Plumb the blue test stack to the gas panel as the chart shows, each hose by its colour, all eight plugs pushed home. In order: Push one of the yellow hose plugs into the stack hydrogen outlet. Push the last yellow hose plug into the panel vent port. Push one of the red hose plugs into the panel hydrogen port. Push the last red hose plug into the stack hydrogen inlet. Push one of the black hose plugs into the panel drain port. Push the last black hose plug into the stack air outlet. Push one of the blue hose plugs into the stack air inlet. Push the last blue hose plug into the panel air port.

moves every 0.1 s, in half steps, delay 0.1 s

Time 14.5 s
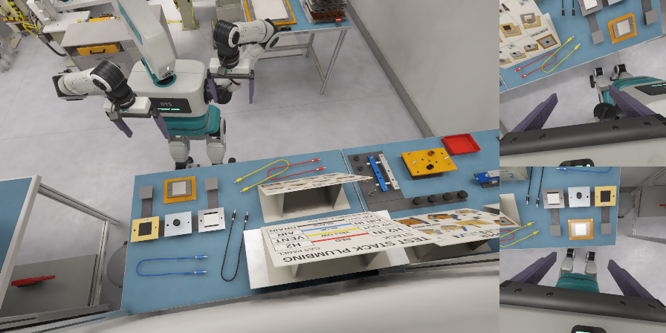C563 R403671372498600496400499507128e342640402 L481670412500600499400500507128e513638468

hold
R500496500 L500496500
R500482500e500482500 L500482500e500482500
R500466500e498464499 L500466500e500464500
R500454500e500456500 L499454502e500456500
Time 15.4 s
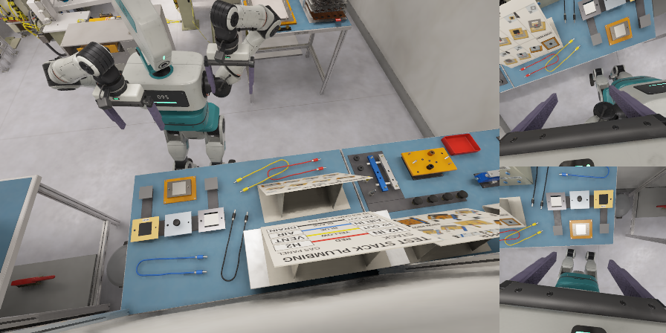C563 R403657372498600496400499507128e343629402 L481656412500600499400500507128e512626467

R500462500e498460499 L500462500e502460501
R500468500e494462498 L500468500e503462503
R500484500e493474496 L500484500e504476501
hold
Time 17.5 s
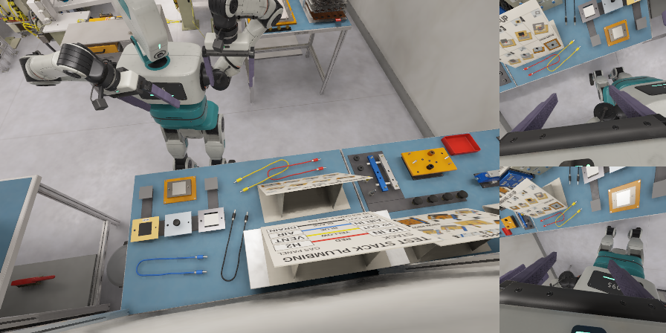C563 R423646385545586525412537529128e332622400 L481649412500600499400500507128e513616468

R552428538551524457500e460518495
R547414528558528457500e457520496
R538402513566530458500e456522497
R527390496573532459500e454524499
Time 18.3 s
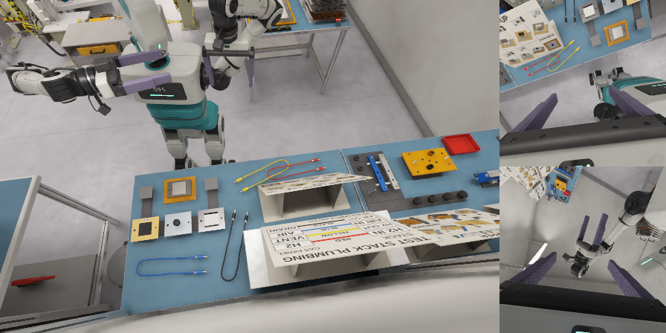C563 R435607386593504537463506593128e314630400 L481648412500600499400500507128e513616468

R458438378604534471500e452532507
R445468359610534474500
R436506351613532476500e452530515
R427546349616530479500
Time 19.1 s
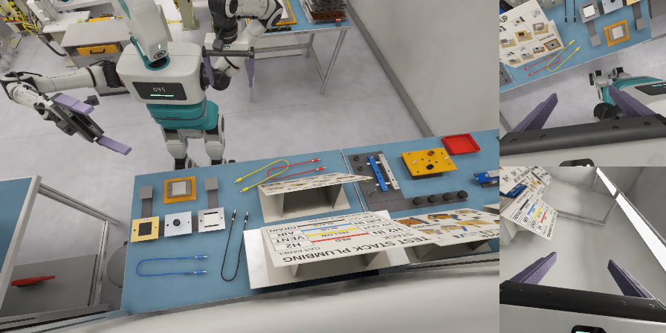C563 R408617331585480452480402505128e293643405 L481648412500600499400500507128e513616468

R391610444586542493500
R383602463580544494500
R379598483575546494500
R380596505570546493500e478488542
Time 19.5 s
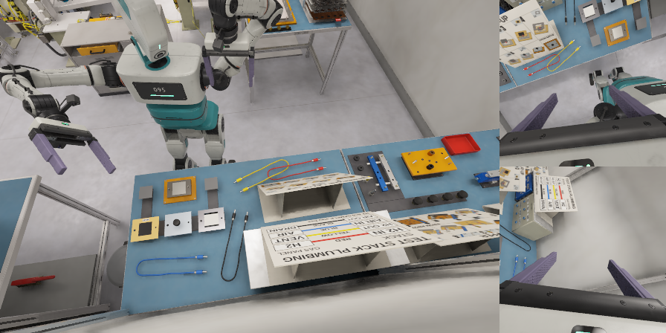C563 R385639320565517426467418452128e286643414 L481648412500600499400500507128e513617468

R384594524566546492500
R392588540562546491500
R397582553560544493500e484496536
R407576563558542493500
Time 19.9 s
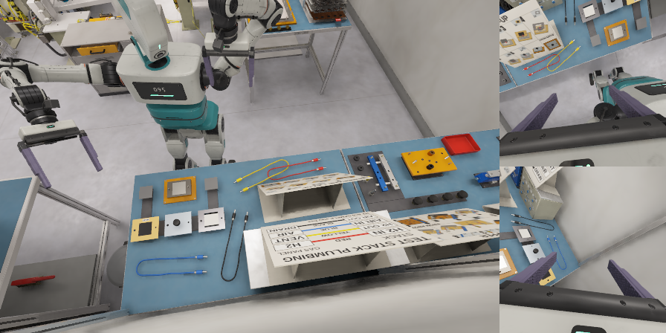C563 R361658326542551425443450435128e281642423 L481648412500600499400500507128e513616468

R416566571552540494500
R425560575548536495500e487500528
R432550579544534497500
R441542578541530500500
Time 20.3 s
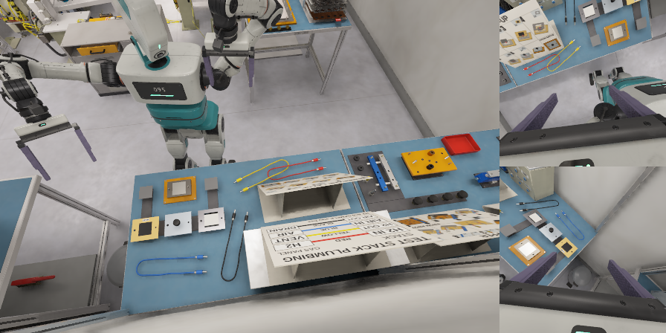C563 R343672341525576440422478441128e277643430 L481648412500600499400500507128e513616468

R449536575538528501500
R457528568534524500500
R464524563528520500500e496500517
R470518556524518502500
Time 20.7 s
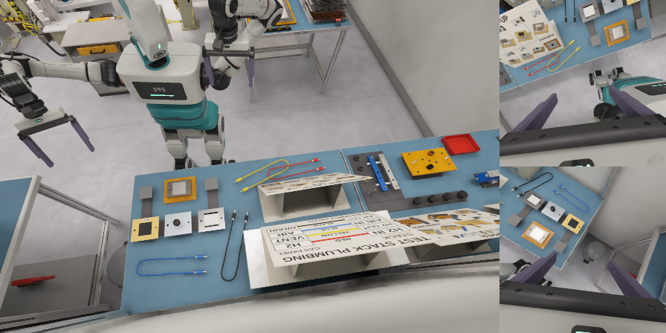C563 R332679356516590458412494454128e275645435 L481648412500600499400500507128e513616468

R476512548522516502500
R481510539517512501500
R486508527512508502500
R490504518507504501500
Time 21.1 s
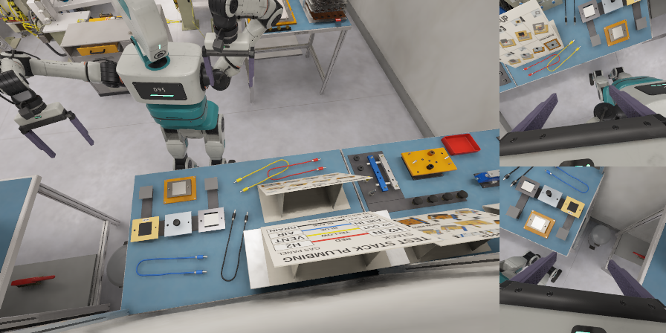C563 R327682366511595470407499463128e273645438 L481648412500600499400500507128e513616468

R497502510504502501500
hold
R500500500
hold
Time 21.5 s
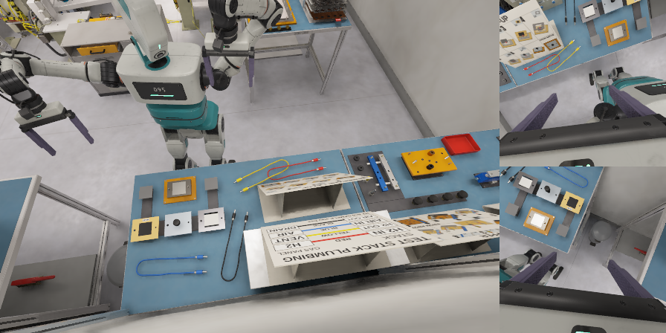C563 R326682368510596472407499465128e273646438 L481648412500600499400500507128e513616468

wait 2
L498500499500498503500
L494504495499496507500
L486506491497492513500
L480508489498488519500
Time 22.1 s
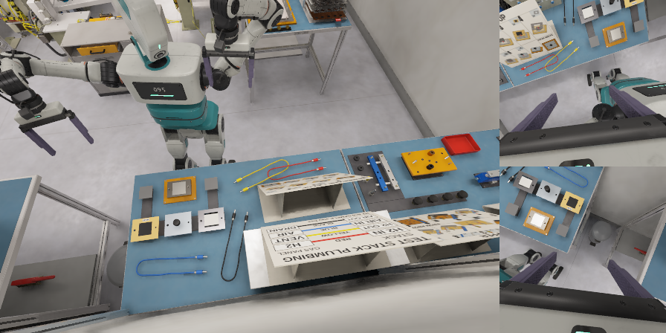C563 R326682368510596472407499464128e273646438 L480649411497600498400497504128e514617468

L475510487497486526500
L468508482497482532500
L461504478498478537500e523524506
L453500475500474544500
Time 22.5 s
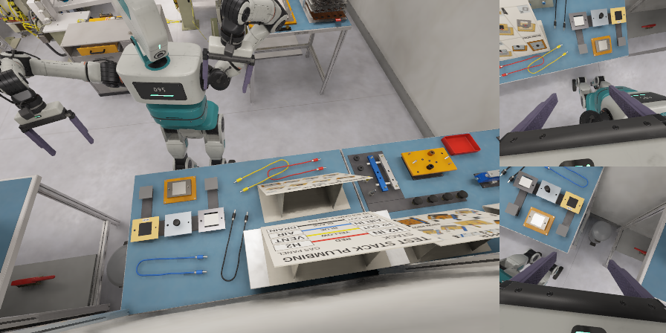C563 R326682368510596472407499464128e273646438 L473651408476597494403476492128e518621468

L449494474503470549500
L446484471508468556500
L441472467515466564500
L441458465521464569500
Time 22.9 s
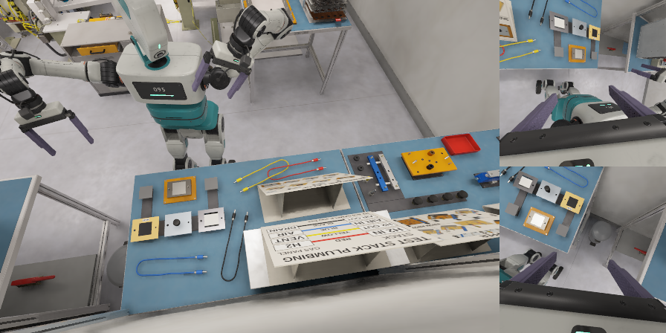C563 R326682368510596472407499464128e273645438 L461649402442581488424442470128e524629469

L446444461528464573500
L455432458537464577500
L466422454549466582500
L478416448559472585500e532566474
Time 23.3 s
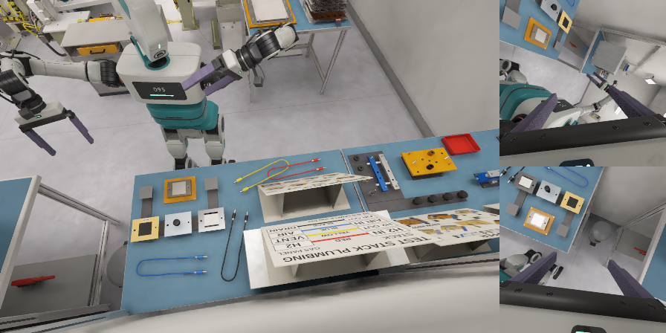C563 R326682368510596472407499464128e273645438 L449636393411541482478425438128e532640466

L491416438568476587500e531572466
L504422426577482589500e527570460
L513434418585490588500e521568455
L518454406595498586500e516566449
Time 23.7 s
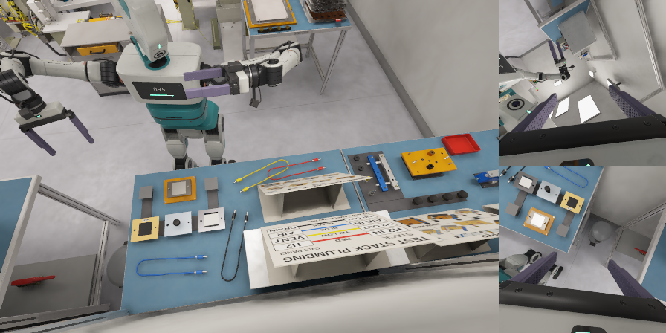C563 R326682368510595472407499464128e273645438 L448617379404488474528472408128e538654460

L517478395605504584500e511564442
L507506387609510582500
L493538386613516577500
Re500502500 L475568386618520571500e493548430
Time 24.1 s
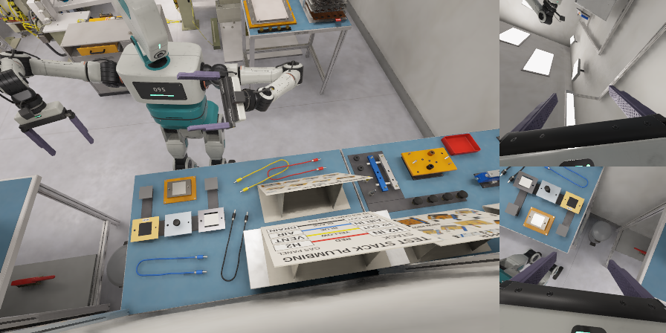C563 R326682368510595472407499464128e273645438 L451613355421458455512561422128e541668447

L457590395618520564500
L440608412616518554500
L434622425615512543500e482512431
L438622444608506532500e478494435
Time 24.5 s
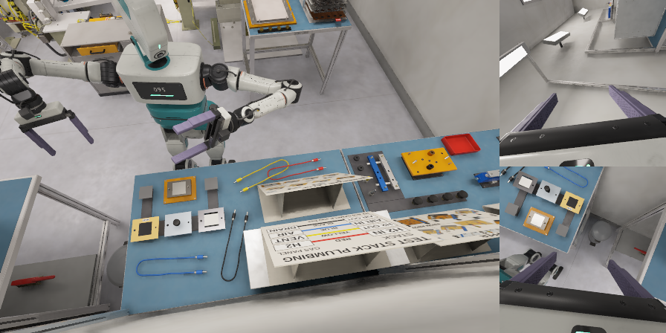C563 R326682368510596472407499464128e273646438 L442635332430473434465594499128e539677431

Re500496503 L449612461597500520500e479482444
Re502498504 L466598475585494513500e480472455
L479586488574490504500e481466463
L490576500568488499500e483464468
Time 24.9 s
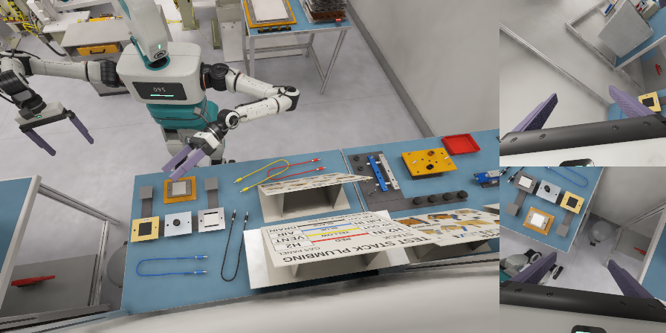C563 R326682368510596472407499464128e273645439 L432659323432512427451565557128e534674418

L497572510563488495500e483460473
L503568518559486491500e482452478
L510560526556484489500e481450482
L516552534551482488500e483452486
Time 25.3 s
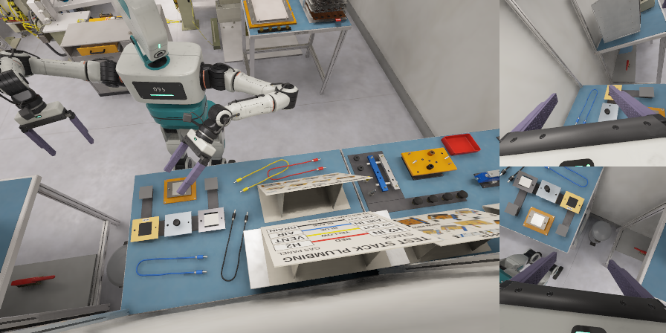C563 R326683368510596472407499464128e273645439 L432675326440547435445535576128e531665412

L524546540548480485500e482452490
L530538543544480484500e484450494
L533530545541480485500e484452497
L536522545537480484500e484454500
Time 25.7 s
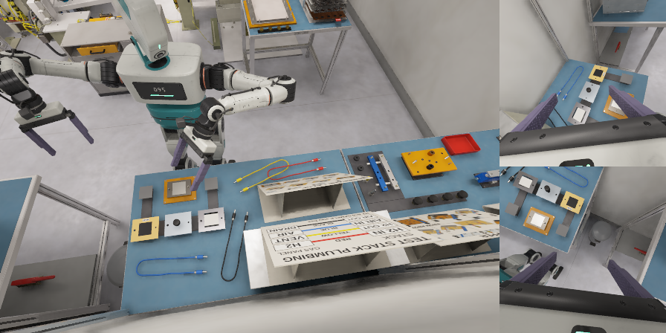C563 R326682367510595472407499464128e273645439 L437685335455573449436513576128e527655410

L536518545534480484500e485458503
L536510545530482483500e485462506
L535504542526482485500e486464507
L534502538521484487500
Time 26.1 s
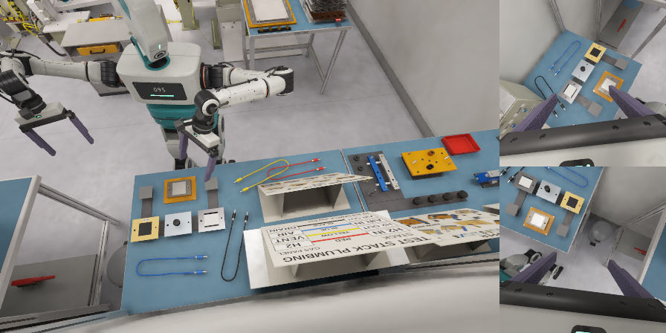C563 R326683368510596472407499464128e273645439 L445688346471588463426503567128e524646411

L529500534520486488500e489472507
L526498529517486488500
L521496525513488490500e492478506
L518496520511492493500
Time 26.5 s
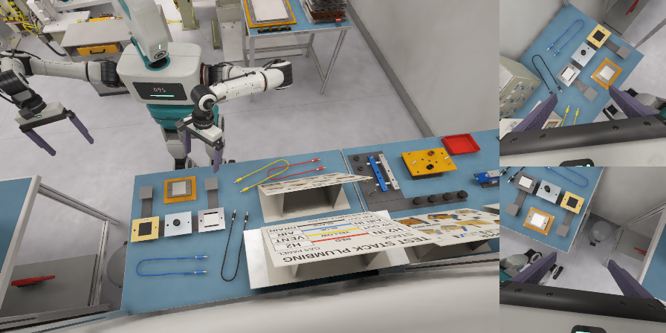C563 R326682368510596472407499464128e273645439 L451688353482595473419501559128e522640413

L513498516507494495500
L506498508
L503500503501500498500
L500500500
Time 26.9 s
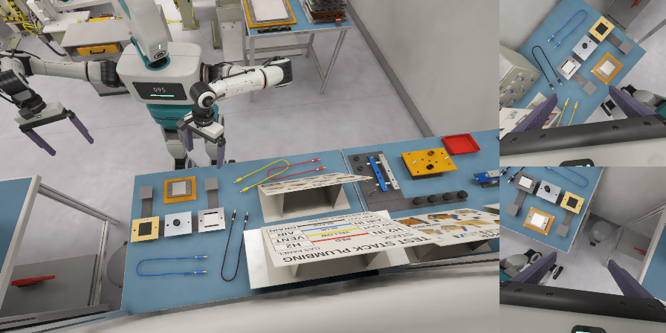C563 R326682368510596472407499464128e273645439 L454687356486596477417501556128e522638414

hold
hold
hold
B500500502
B500500507
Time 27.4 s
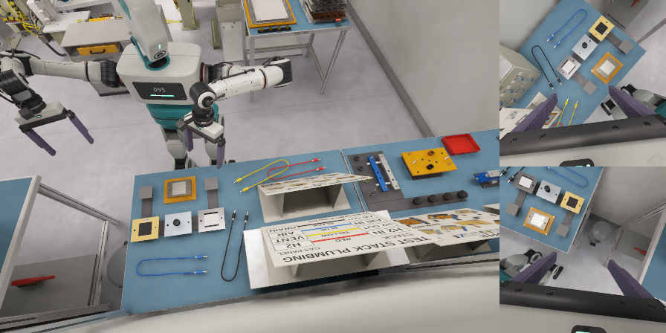C563 R326682368510596472407499464128e273645439 L454688356486596477417501556128e522638414

B500500513
B500500520
B500500526
R501500498 L502500501 B500500531
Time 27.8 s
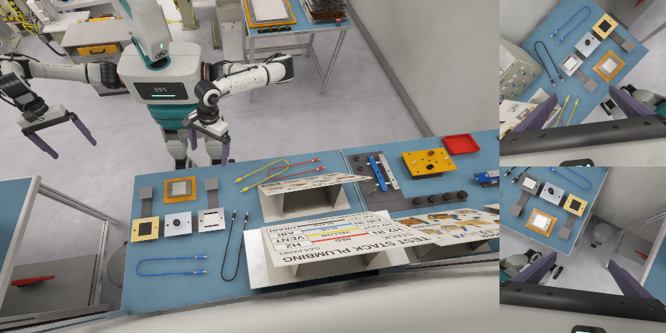C563 R331682364511596472408499460128e275645434 L459688359487596476414501552128e524638418

Le501494506 B500500536
B500500542
B500500548
B500500552
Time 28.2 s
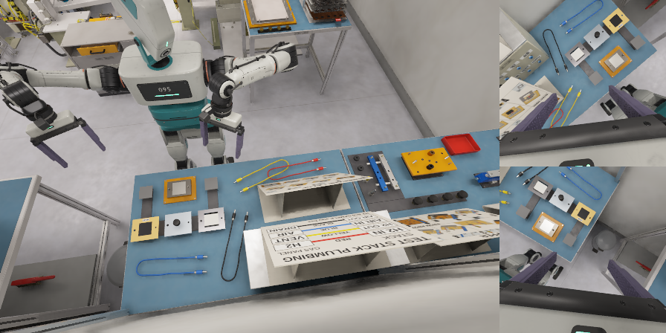C563 R343682356514596474414499449128e279645420 L471687366490596475409501541128e528637432

L503500500500498500500 B500500556
B500500561
B500500566
R503500500 B500500569
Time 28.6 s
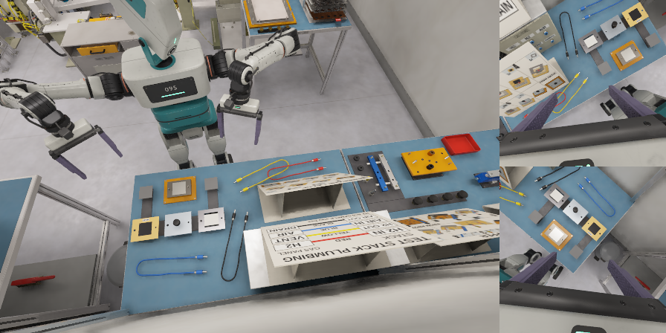C563 R364682347518596477424499435128e289645399 L488688380495596473403501524128e532637454

B500500572
B500500575
B500500578
B500500580
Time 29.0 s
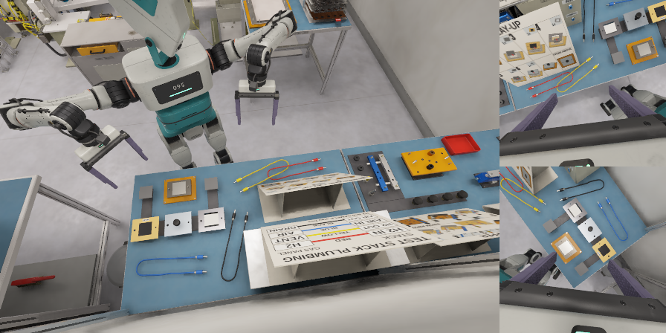C563 R392682341523596482441499420128e307645375 L505688401501596473400501501128e532637482

B500500582
B500500583
B500500584
B500500584
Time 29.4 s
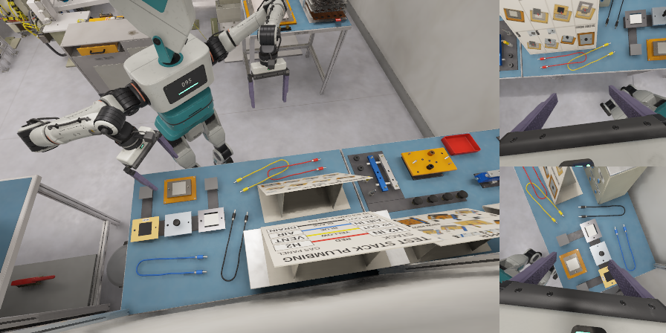C563 R424682342527596488463499407128e332644354 L519688428507596474403501476128e524637514

B500500584
L499500502 B500500584
B500500583
B500500582
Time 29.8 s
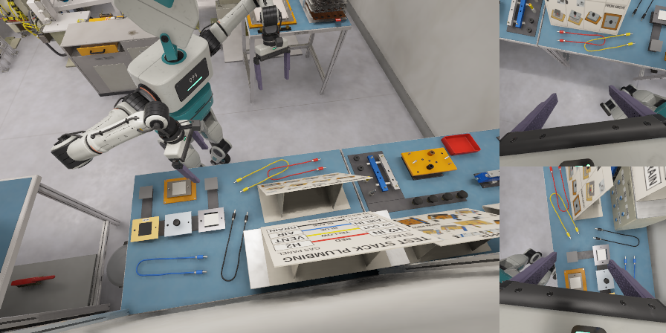C563 R455683351529596495488499401128e364644339 L524688459514596476412501452128e507637543

B500500580
B500500578
B500500575
B500500572
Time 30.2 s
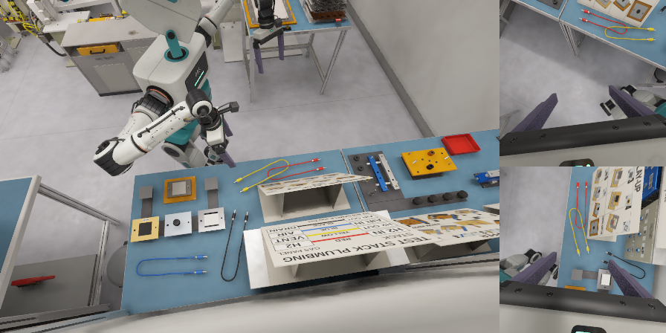C563 R482682367529596503512499401128e396644333 L522688488519596480426501432128e485637566

B500500569
B500500566
B500500562
B500500557
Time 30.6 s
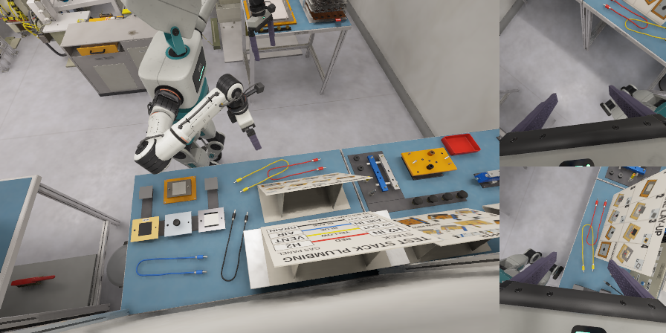C563 R500682385528596509532499405128e425644334 L515688513523596485442501418128e462637581

L501500498 B500500552
R498500499 B500500547
B500500543
B500500537
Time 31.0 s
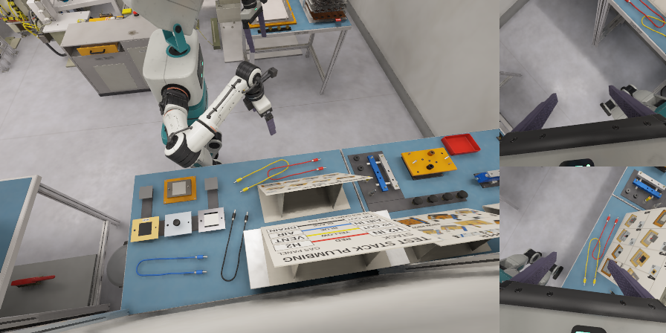C563 R512683401526596513547499412128e446645339 L507688529525596489456501410128e443637589

B500500531
B500500526
R500500497 B500500520
L501500498 B500500514
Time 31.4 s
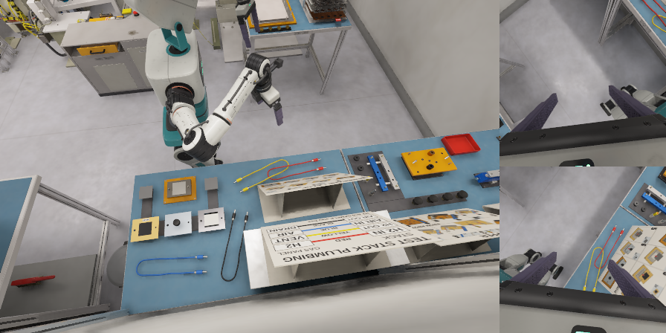C563 R517682411525596515555499416128e458645344 L501688538526596491464501407128e431637592

B500500508
B502500503
B509500500
B520500499
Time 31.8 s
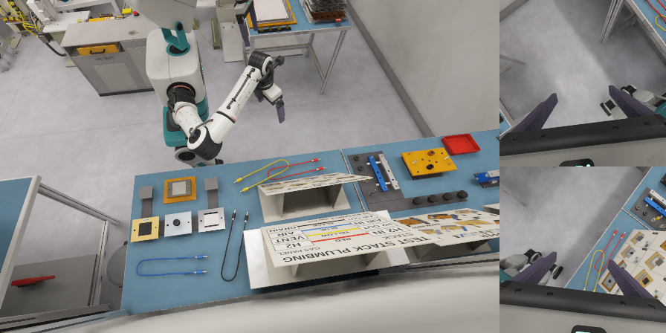C563 R519682413525595516556499417128e462645346 L500687540526596492466501406128e427637593

B532500500
L504502501499502502500 B542500500
B551500500
B557500500
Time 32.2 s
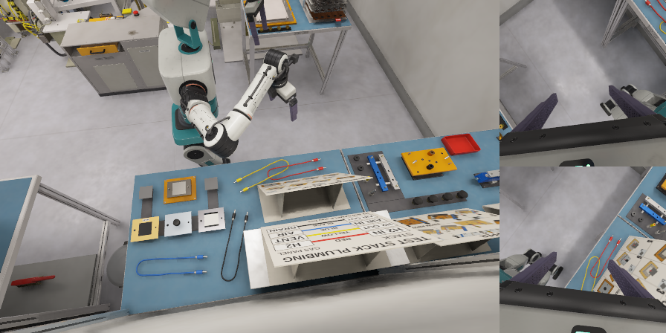C563 R533682416525595516556499417128e474645348 L515687543526596491465501406128e440637595

L503502500 B562500500
B564500500
B564500500
B561500499
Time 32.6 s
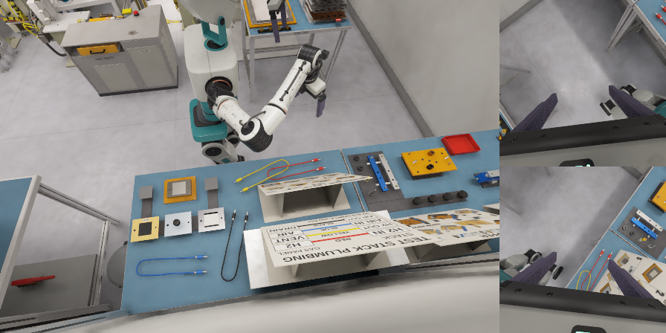C563 R561682421525596516556499417128e500645353 L542688548526596491465500406128e466637600

B557500499
B550500500
B542500500
B532500500
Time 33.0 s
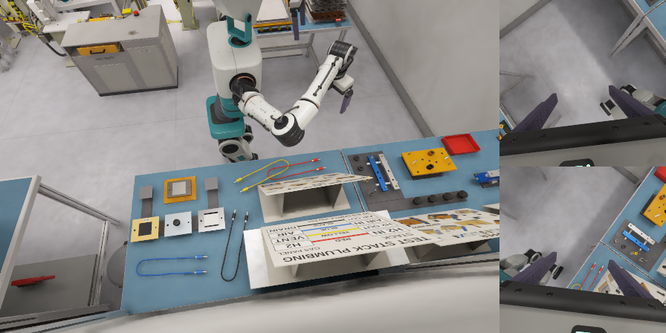C563 R585683425525596516556499417128e525645357 L566688552525596491465500406128e492637604

B521500500
B509500500
B502500498
B500500494
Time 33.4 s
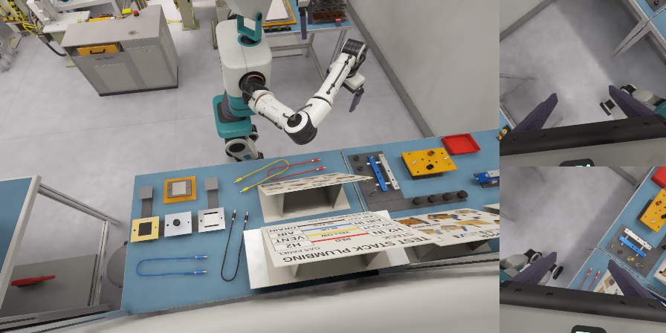C563 R592683427525596516556499417128e535645359 L574688553525596491465500406128e502637606

B502500488
B503500482
B504500477
R498500499 B505500472
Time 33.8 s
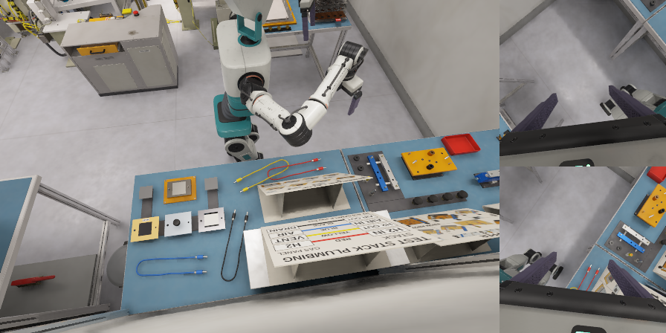C563 R590683422526596515553499415128e531645357 L577688549525596490461500408128e506637605

B506500467
L501500498 B507500462
B507500457
R498500499 L501500498 B508499452
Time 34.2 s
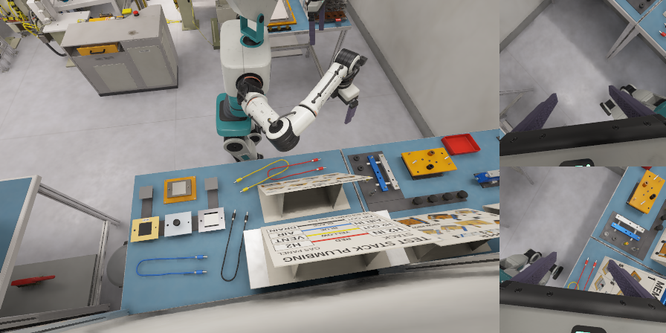C563 R586682411527595512543499410128e521645353 L587688539524596487451500413128e521637602

B508499448
B509500443
B510500439
L500500500 B511499436
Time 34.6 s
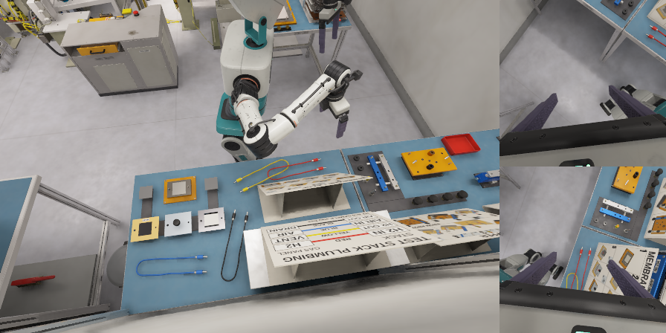C563 R576682394529595507528499404128e504645348 L599688520521596483437500422128e544637594

B511499433
R500500497 B511499429
B511499426
R498500499500502500500 B512499424
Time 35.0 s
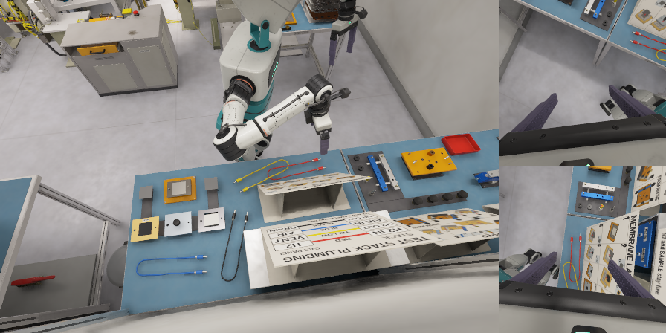C563 R561682375530595501507499400128e481645346 L609688494517596479422500437128e571637578

B513499422
R500500500 B513499419
B513499418
B513499417
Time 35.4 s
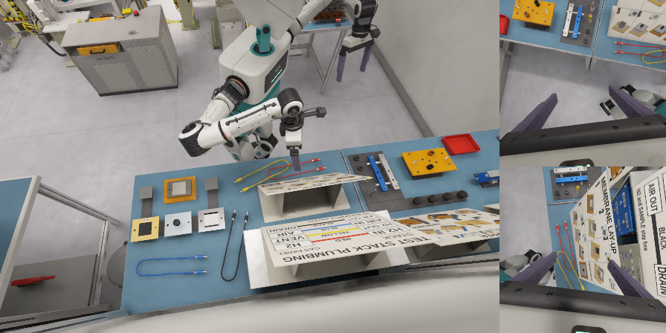C563 R539682358529595494482499402128e454645349 L615688462512596476410500457128e597637554

B513499416
B514499415
B514499414
B513499415
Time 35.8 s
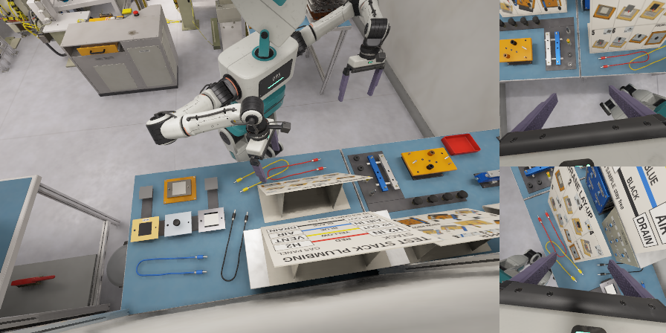C563 R512682347527595486457499410128e427645360 L611688428505596474402500482128e618637521

B513499416
B513499416
B513499417
B513499419
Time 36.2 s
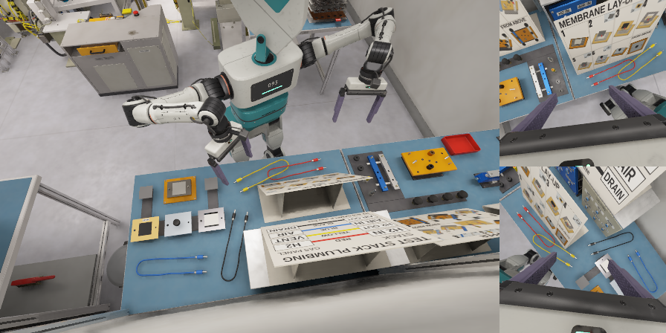C563 R482682343522595480435499424128e404645377 L599688396498596473400500508128e630637484

B513499421
B513499423
B512500426
B511500428
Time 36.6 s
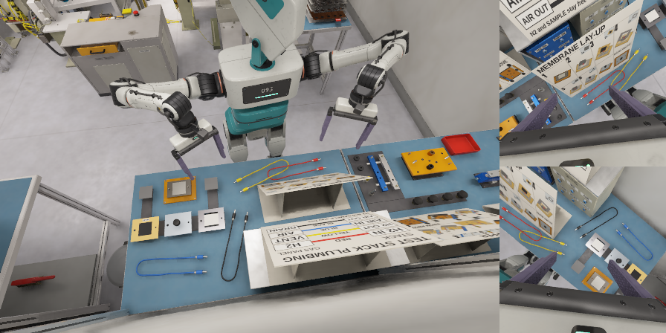C563 R455682346517595475419499441128e387645398 L581688369492596474405500532128e632637447

B511499431
B511499435
B510499439
B509500443
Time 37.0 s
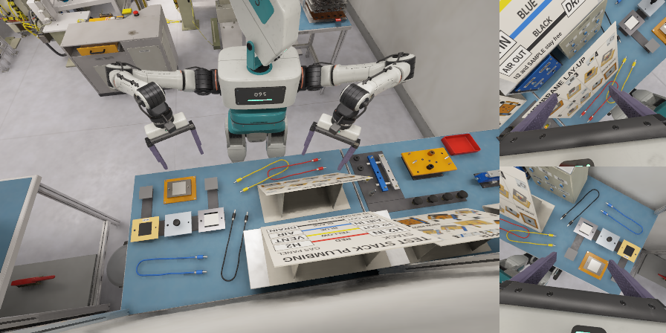C563 R433682354511595472409499459128e377645420 L561688350487596477414500551128e626637416

B508500447
B508500451
R501500498 B507499455
B506499460
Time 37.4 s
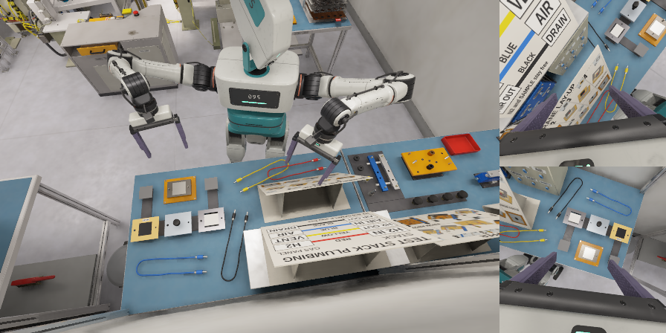C563 R417682364507595471403499475128e372645438 L543688339483596479423500564128e618637393

L502500501 B505500465
B505500471
B504500476
B503500481
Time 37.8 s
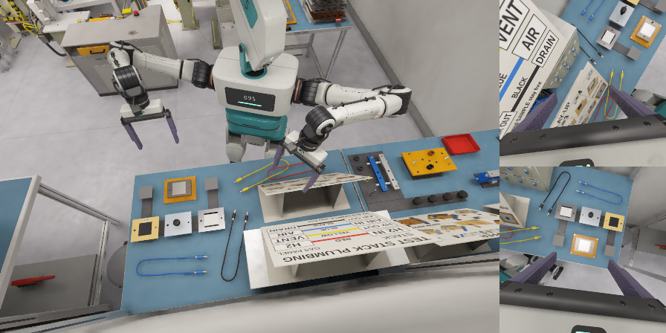C563 R408682370504595470401499484128e371645450 L531688334481596481430500571128e610637378

R500500500 B502500486
R503500500500498500500 L502498501 B502500492
hold
hold
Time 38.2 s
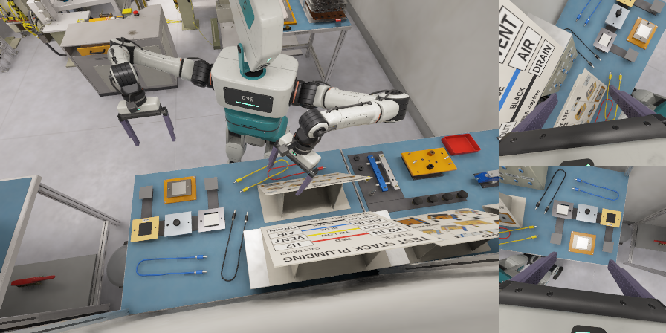C563 R405682373503595470401499487128e370645455 L526687332480596481432501574128e606637373

hold
hold
hold
L497502500500500500460
L487508510500502500460
